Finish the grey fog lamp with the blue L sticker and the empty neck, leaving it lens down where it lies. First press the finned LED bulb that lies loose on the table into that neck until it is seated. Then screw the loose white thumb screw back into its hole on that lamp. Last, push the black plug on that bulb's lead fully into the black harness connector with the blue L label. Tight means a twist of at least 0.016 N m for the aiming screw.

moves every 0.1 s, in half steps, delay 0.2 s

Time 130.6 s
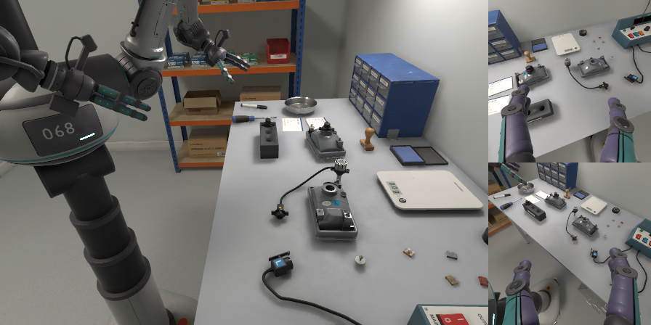C534 R449540352564561546566487426083t500450596i508549597m492549597e375497305 L488552440574563476461511409083t500550596i508451597m492451597e462490408

hold
L501500502
L507504508504500500500
L519512516510498503500e502502506
L531518525515494505500e502502510
L544524532519492506500e505502513
L559528537524490506500e506506517
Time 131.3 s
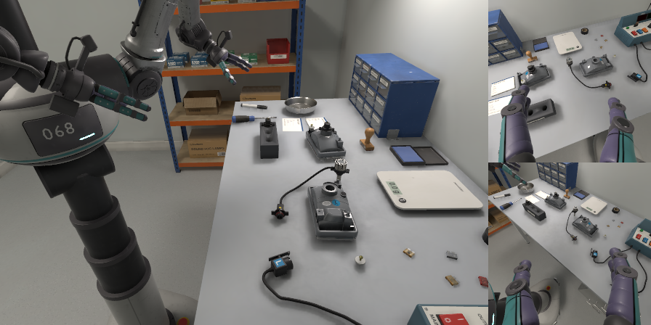C534 R449540352564561546566487426083t500450596i508549597m492549597e375497305 L490554442573565478461514409083t500550596i508451597m492451597e463491408

L572528539525486503500e507508519
L584524535524482502500e510508520
L592522523520478501500e510508522
L595518509513474501500e509508522
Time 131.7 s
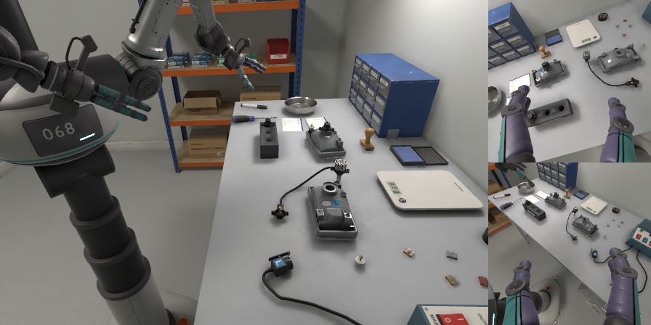C534 R449540352564561546566487426083t500450596i508549597m492549597e375497305 L500559448572569492466525409083t500550596i508451597m492451597e464492412

L594512494506470500500e509510522
L586508478499466503500e508510521
L574504459489466506500e508510521
L560500445482468509500
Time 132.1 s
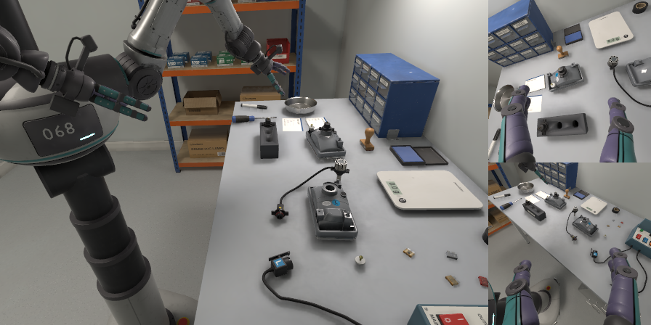C534 R449540352564561546566487426083t500450596i508549597m492549597e375497305 L522563452571569515484536408083t500550596i508451597m492451597e466494417

L545498434475472512500e508508514
L530494427471476515500e505508513
L518490425470482518500e503508514
L511486432472486517500e502506512
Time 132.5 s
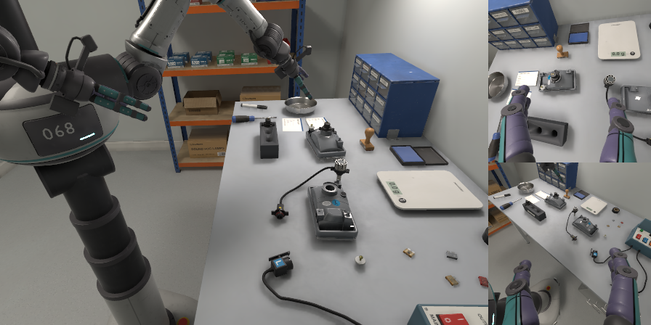C534 R449540352564561546566487426083t500450596i508549597m492549597e375497305 L536564441562576521504524403083t500550596i508451597m492451597e468496421

L503486441476492516500
L500488455481496512500
L498492471488498507500
L499496487495498504500
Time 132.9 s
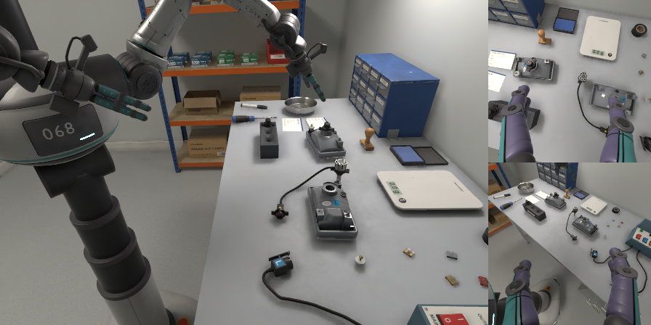C534 R449540352564561546566487426083t500450596i508549597m492549597e375497305 L538561426550586511513505401083t500550596i508451597m492451597e468497423

hold
hold
hold
L498500501
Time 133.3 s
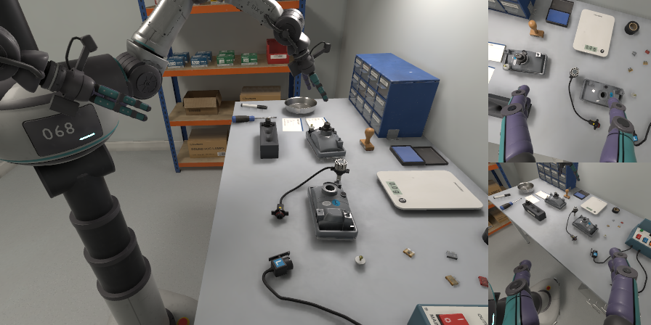C534 R449540352564561546566487426083t500450596i508549597m492549597e376497305 L538560422546588507514500401083t500550596i508451597m492451597e469497424

R500508500e500510500 L498508501e498508501
R500522500e500524500 L500522500e500522500
R498536501e500536500 L500536500e500536500
R498546501e501540502 L500546500e502542499
R500552500e503540503 L500552500e504544499
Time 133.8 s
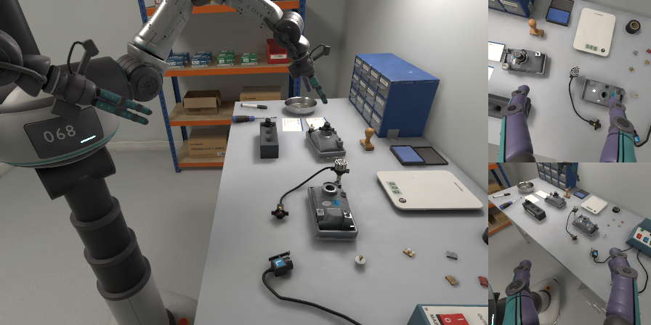C534 R449542352564561546566487426083t500450596i508549597m492549597e376499305 L538563422546588507514500401083t500550596i508451597m492451597e469499424

R500548500e503540501 L500546500e502542499
R500542500e500540500 L500542500e500540500
R500536500e498540501 L498536501e498540501
R500540500e500542500 L498540501e500542500
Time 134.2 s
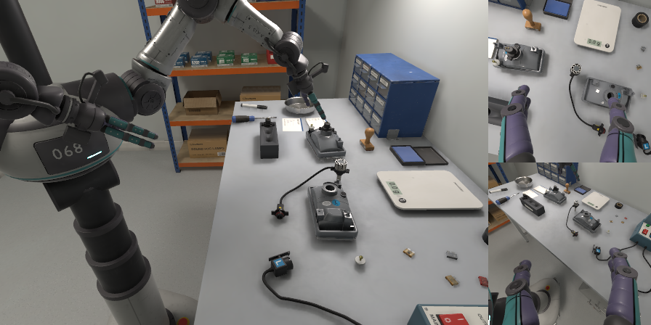C534 R449553352564561546566487426083t500450596i508549597m492549597e376508306 L538573422546588507514500401083t500550596i508451597m492451597e469509423

R498542501e500542500 L500542500e500542500
R498540501e500542500 L500540500e500542500
R500540500e500542500 L500540500e500542500
R500542500e500542500 L500542500e500542500
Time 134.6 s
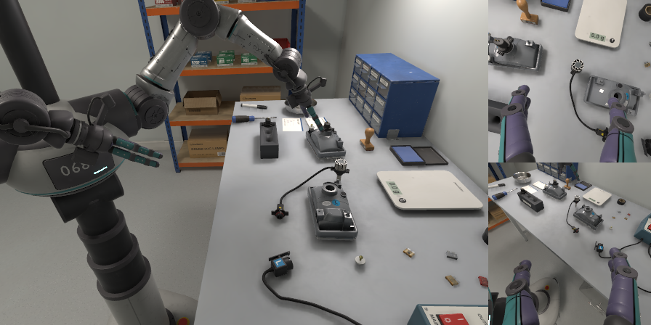C534 R449561352564561546566487426083t500450596i508549597m492549597e376517306 L538582422546588507514500401083t500550596i508451597m492451597e469517423

R500540500e500542500 L500540500e500542500
R500540500e500542500 L500540500e498542501
R500538500e499542498 L498538501e498542501
R500532500e497544497 L500532500e496538501
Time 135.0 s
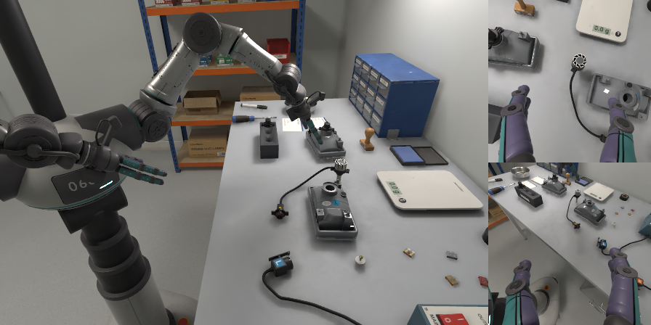C534 R449569352564561546566487426083t500450596i508549597m492549597e376526306 L538590422546588507514500401083t500550596i508451597m492451597e469526423

R500520500e497534497 L500520500e496528501
Le496512501
hold
hold
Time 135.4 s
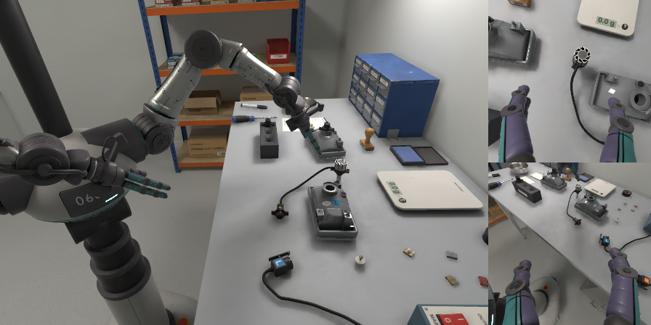C534 R449577352564561546566487426083t500450596i508549597m492549597e376534305 L538598422546588507514500401083t500550596i508451597m492451597e469534424

hold
hold
L512508498500502500500t500497500i500503500m500503500
L528518496t500494500i500506500m500506500
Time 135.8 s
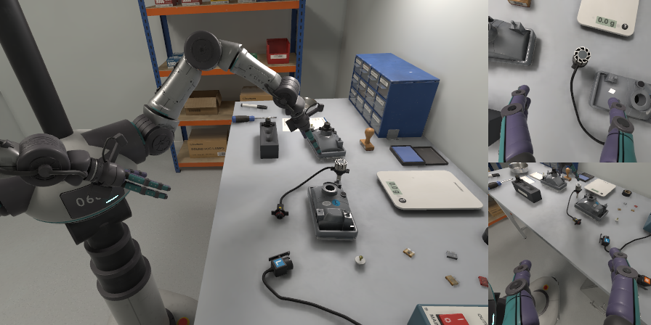C534 R449577352564561546566487426083t500450596i508549597m492549597e376534305 L538598422546588507514500401083t500550596i508451597m492451597e469534424

L545530494498504501500t500491500i500509500m500509500
L557536491t500489500i500510500m500510500
L559540493500504500500t500490500i500511500m500511500
L555540492500504500500t500492500i500510500m500510500
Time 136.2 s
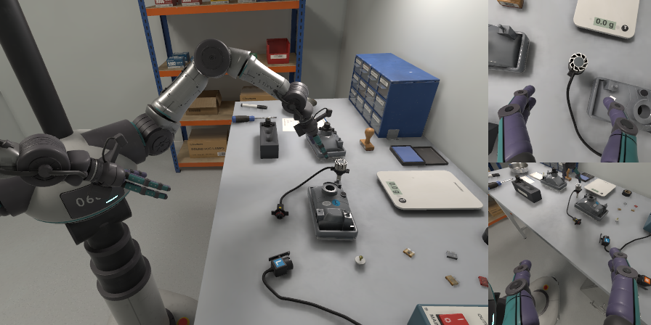C534 R449577352564561546566487426083t500450596i508549597m492549597e376534305 L545602421546589505512500401073t500543596i508458597m492458597e474539424

L542536497t500494500i500504500m500504500
L528530500499502498500t500495500i500504500m500504500e523544504
L520526501t500495501i500508500m500508500e515536507
L515526501t500505500i500501500m500501500e513530501
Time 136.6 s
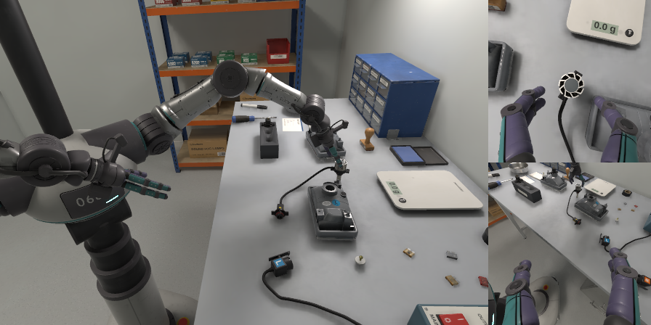C534 R449577352564561546566487426083t500450596i508549597m492549597e376534305 L555610420546589504510500400054t500533596i508468597m492468597e483551423

L511520500t500503500i500500499m500500499e510522498
L506514500t500500499i500498500m500498500
L503508501
hold
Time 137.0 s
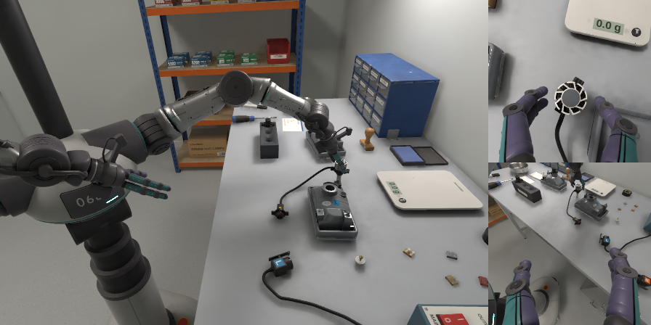C534 R449577352564561546566487426083t500450596i508549597m492549597e376535305 L558615420547588504509500400053t500535597i508470597m492470597e486558423

hold
Lt500498500i500502500m500502500
Lt500495500i500505500m500505500
hold
Lt500496500i500505500m500505500
L500498500t500496500i500505500m500505500
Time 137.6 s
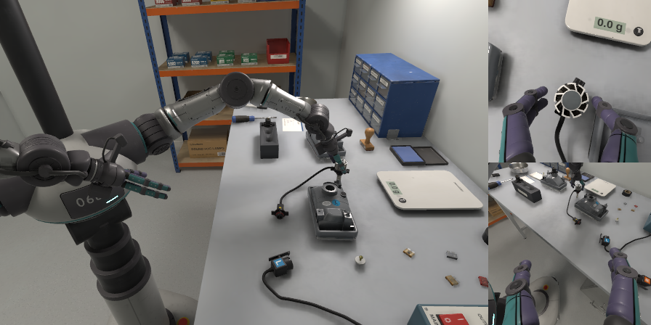C534 R449577352564561546566487426083t500450596i508549597m492549597e376535305 L558616420547588504509500400047t500530596i508471597m492471597e486559423

Lt500495500i500505500m500505500
Lt500495500i500505500m500505500
Lt500495500i500505500m500505500
Lt500495500i500505500m500505500
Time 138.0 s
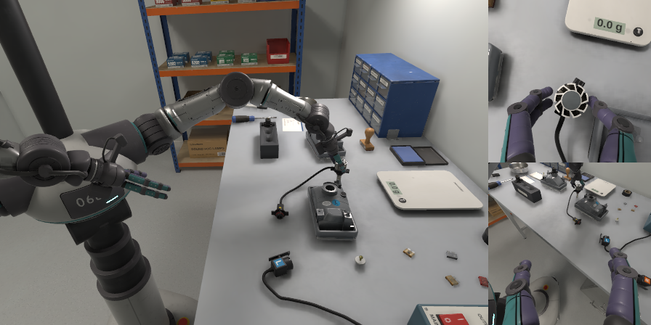C534 R449577352564561546566487426083t500450596i508549597m492549597e376535305 L559616420547588504509500400036t500525596i508477597m492477597e486559423

L500500500t500495500i500506500m500506500
Lt500499500i500501500m500501500
Lt500484494i500513496m500512496
Lt500470484i500523490m500523490
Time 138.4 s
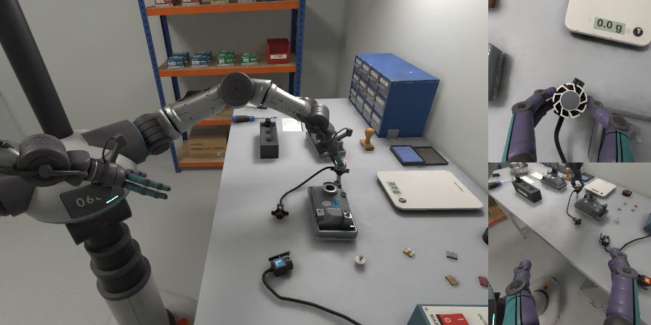C534 R449577352564561546566487426083t500450596i508549597m492549597e376535305 L559616420547588504509500400029t500521596i508481597m492481597e486559423

Lt500463473i500531483m500531483
hold
Lt500465475i500531483m500531483
L500494500
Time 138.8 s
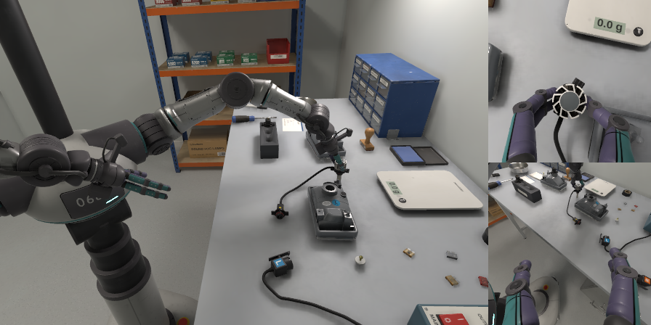C534 R449577352564561546566487426083t500450596i508549597m492549597e376535305 L559616420547588504509500400025t500518595i508482597m492482597e486559423

L500474500t500466476
L500448500
L500420500
L499402496
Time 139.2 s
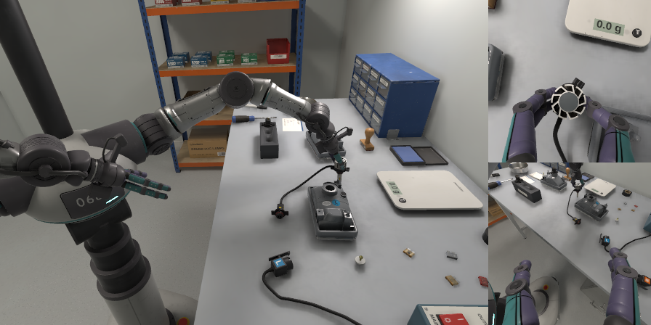C534 R449577352564561546566487426083t500450596i508549597m492549597e376535305 L559614420547588504509500400024t500518595i508482597m492482597e486558423

L488406481
L478424459
L466456432e474446471
L456484412e472446461
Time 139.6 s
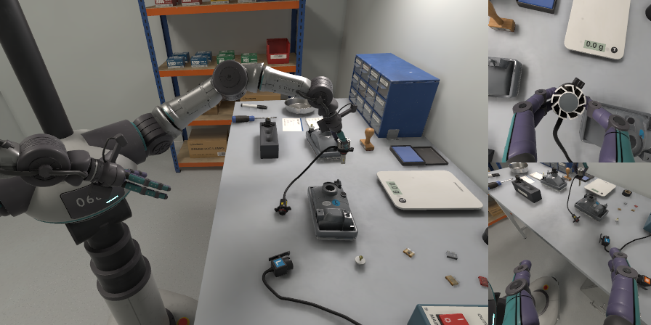C534 R449577352564561546566487426083t500450596i508549597m492549597e376535305 L558596419547588504509499400024t500518595i508482597m492482597e483551423

L451500405500502500500e473452457
L452502407e476462454
L459502426e481474460
L472502449e487486471
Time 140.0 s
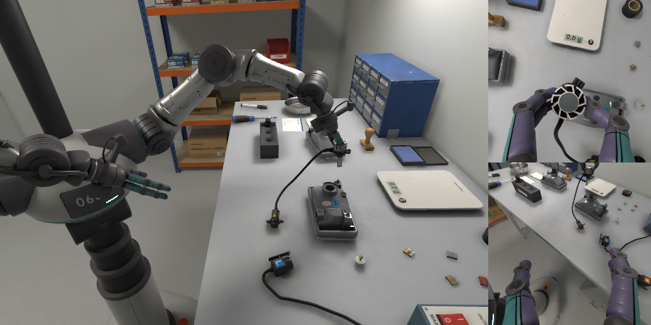C534 R449577352564561546566487426083t500450596i508549597m492549597e376534305 L551590404547588504509500400024t500518595i508482597m492482597e477540416

L486500473e494494485
Le498498494
hold
hold
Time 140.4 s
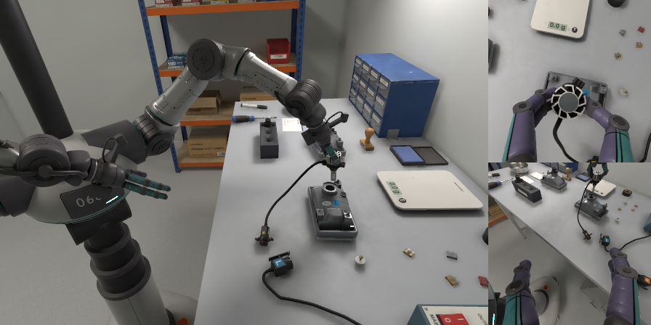C534 R449577352564561546566487426083t500450596i508549597m492549597e376535305 L543591390547588504508500400024t500518595i508482597m492482597e474537409

L502506499503500507500
L501514497505500513500
L501526497506500515500
L499534498505500513500
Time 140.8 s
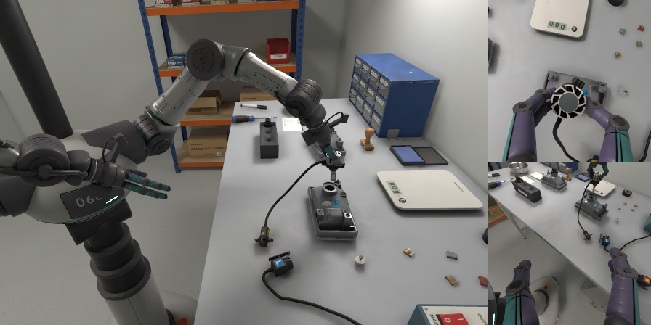C534 R449577352564561546566487426083t500450596i508549597m492549597e376535305 L543591390545589504508501400024t500518595i508482597m492482597e475537409

L499540498504498509500e520522501
L499540498i500532482m500531482e517518504
L500536500e511512500
L498530501e505508496
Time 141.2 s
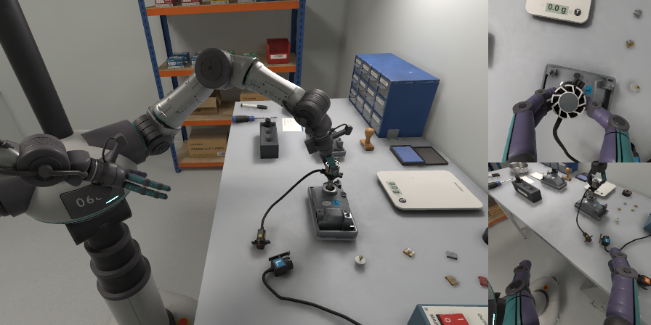C534 R449577352564561546566487426083t500450596i508549597m492549597e376535305 L543598389537593508509505401024t500518595i508482597m492482597e479542408

L498520501
L500516500
L500516500
L498520501
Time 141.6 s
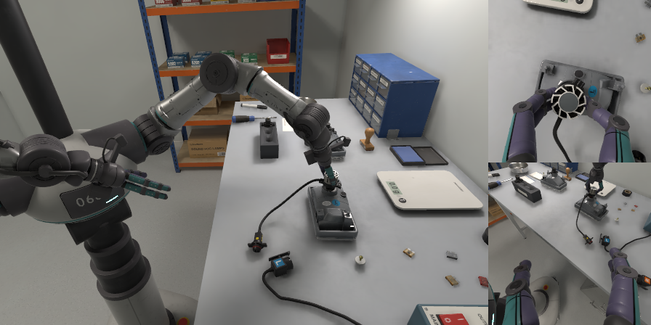C534 R449577352564561546566487426083t500450596i508549597m492549597e376534305 L543605389537593508509505401024t500518595i508482597m492482597e481544407

R500500500 L498522501499500503500
L498524501t500466475i500531483m500531484
hold
hold
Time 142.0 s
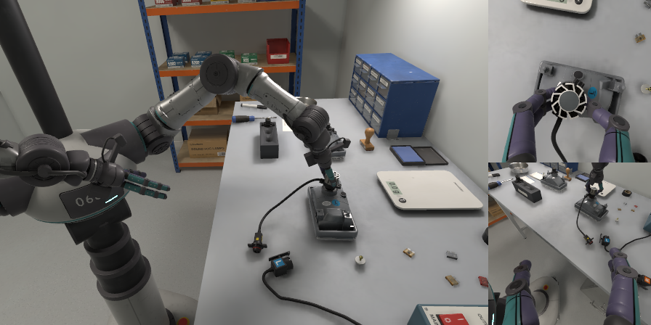C534 R449577352564561546566487426083t500450596i508549597m492549597e376534305 L543605389538592508509505400024t500518595i508482597m492482596e481544407

L497522503
hold
L497520503
L498510501499500503500
L498500501500500500500
L498498501500502494500
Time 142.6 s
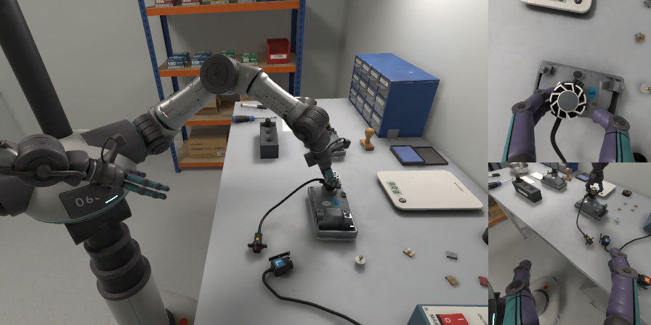C534 R448577352564561546566487426083t500450596i508549597m492549597e375534305 L543605389538592508508505400024t500517594i508481597m492481596e481544407

L500498500501502487500
hold
hold
hold
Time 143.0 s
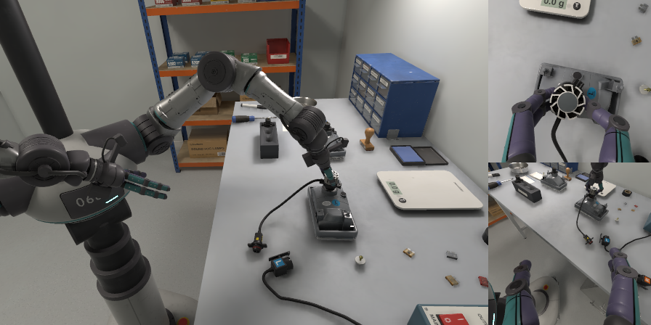C534 R449577352564561546566487426083t500450596i508549597m492549597e375535305 L543605389543590508508505400024t500517594i508481597m492481596e480543407

L498498501
hold
hold
L500498500500500504500
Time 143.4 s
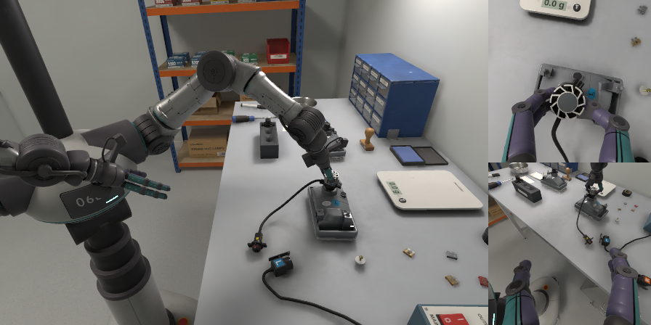C534 R449577352564561546566487426083t500450596i508549597m492549597e375535305 L543605389543590508508505400024t500517594i508481597m492481596e479542407

L502498499500500506500
L502502499
L500506500501500502500
L498508501
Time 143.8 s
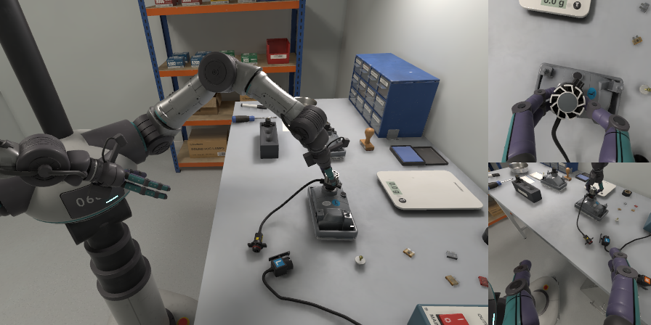C534 R449577352564561546566487426083t500450596i508549597m492549597e375534305 L543605389541591508508505400024t500517594i508481597m492481596e480543407

L500508500
L500510500
L500510500
L500510500
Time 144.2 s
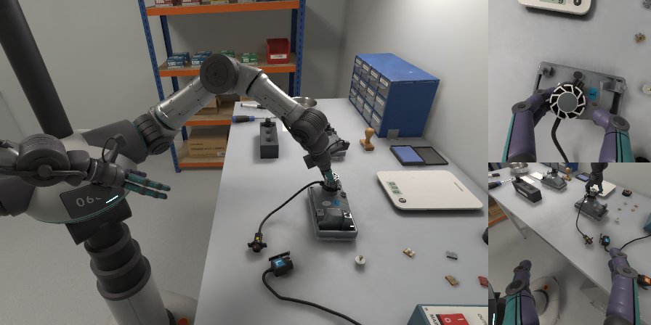C534 R449577352564561546566487426083t500450596i508549597m492549597e375534305 L543607389540591508508506400024t500517594i508481597m492481596e481544407

L500510500
hold
Lt500468477
hold
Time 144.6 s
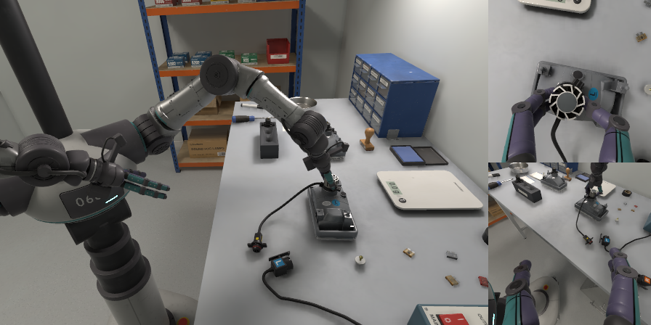C534 R449577352564561546566487426083t500450596i508549597m492549597e375534305 L543608389540591508508506400024t500516594i508481597m492481596e481544406

hold
L500504500
L500500500t500473485i500526489m500526489
L500498500t500490497i500510498m500510498
Lt500501500i500500501m500500501
Li500499500m500499500
hold
Lt500500499i500500499m500500499
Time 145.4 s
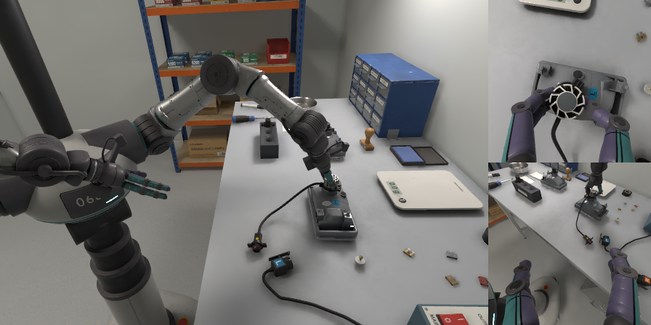C534 R449577352564561546566487426083t500450596i508549597m492549597e375535305 L543607389540591508508506400026t500517594i508480597m492480597e481544407

Lt500502500i500498499m500498499
Lt500508501i500494500m500494500
Lt500510502i500492500m500492500
Li500495500m500495500
Lt500504501
hold
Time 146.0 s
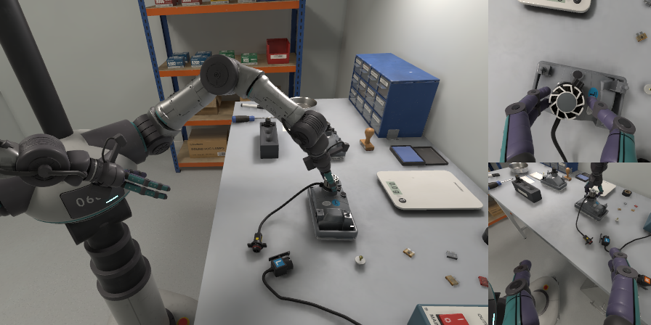C534 R449577352564561546566487426083t500450596i508549597m492549597e375534305 L543607389540591508508506400042t500526595i508472597m492473597e481544406

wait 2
L496486500
L493470498
L492456490502506499500
L494454479502514499500t500498500i500502500m500502500
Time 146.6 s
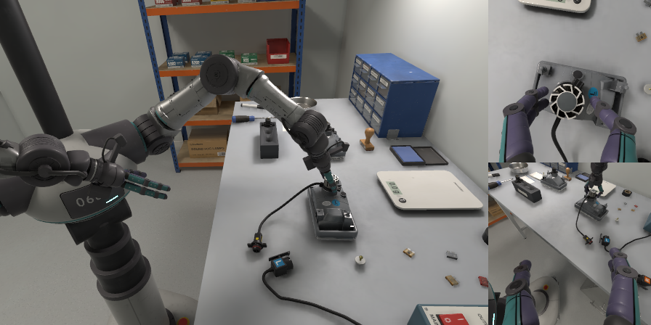C534 R449577352564561546566487426083t500450596i508549597m492549597e375534305 L543607389540591508508506400046t500529596i508471597m492472596e480544407

L499472464503524497500t500495500i500505500m500505500e494492489
L506492453502530495500e501502480
L508504448505534496500t500495500i500505500m500505500
L508508448505536496500t500496500i500505500m500505500
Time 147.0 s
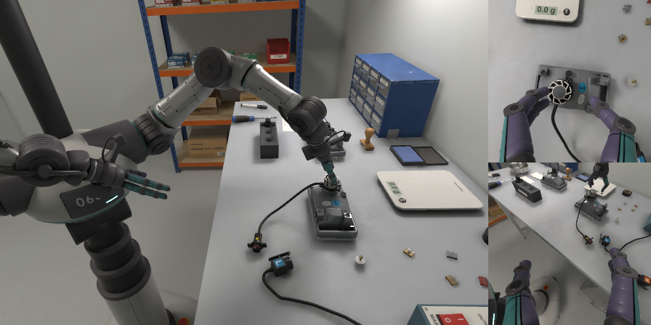C534 R449577352564561546566487426083t500450596i508549597m492549597e375534305 L542599384542591506498507400043t500527596i508473597m492473596e478541407

L508510448504538494500t500489498i500508499m500508499
L510508447504536494500t500499500i500501500m500501500
L510508447505536496500t500494499i500505499m500504500
L509510450505536496500t500503501i500499501m500499501
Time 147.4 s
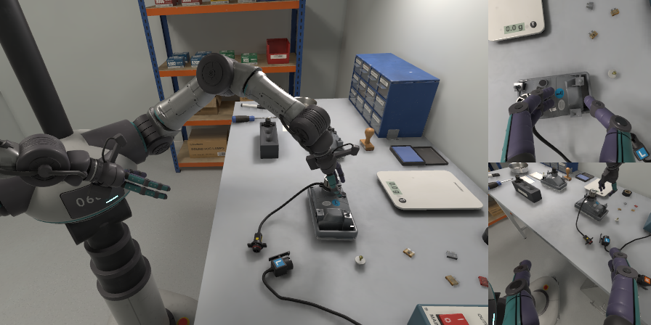C534 R449577352564561546566487426083t500450596i508549597m492549597e375534305 L544600374545589499476511404033t500522596i508478597m492478596e480544403

L509514450502536495500i500499500
L506522448502536495500m500498500
L502540450504536494500m500499500
L501558452504536494500
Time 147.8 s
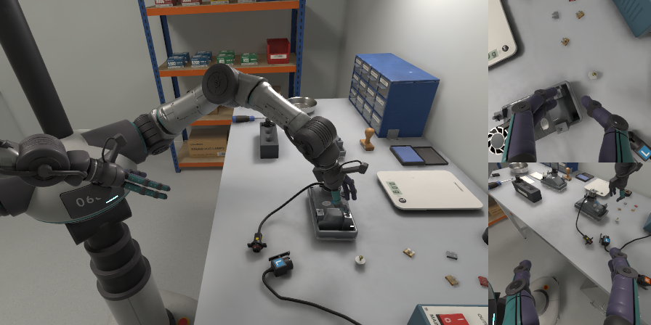C534 R449577352564561546566487426083t500450596i508549597m492549597e375534305 L546602363546588489452515414026t500518596i508481597m492481597e483549399

L503564458505530496500
L506562466503524497500
L509546477501514497500
L509528490
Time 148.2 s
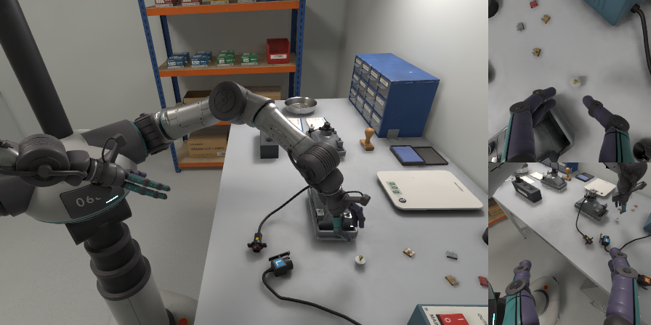C534 R449577352564561546566487426083t500450596i508549597m492549597e375534305 L547613351545587479430520431029t500520596i508480597m492480597e486558394

L506514498
L502504499
hold
hold
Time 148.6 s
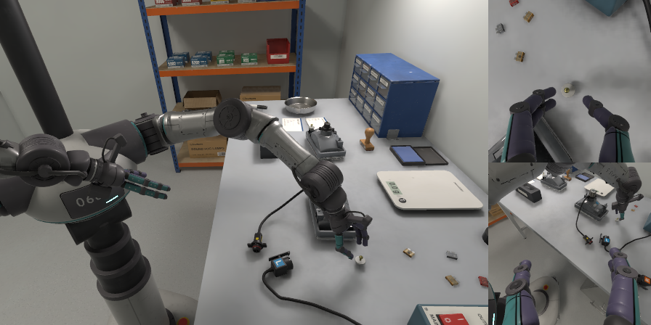C534 R449577352564561546566487426083t500450596i508549597m492549597e375534305 L548620348545586477426521436029t500520596i508480597m492480597e488565391

L502504499t500498500i500501500m500502500
L504510500t500494500i500505500m500505500
L506516500
L508518499t500494500i500505500m500505500
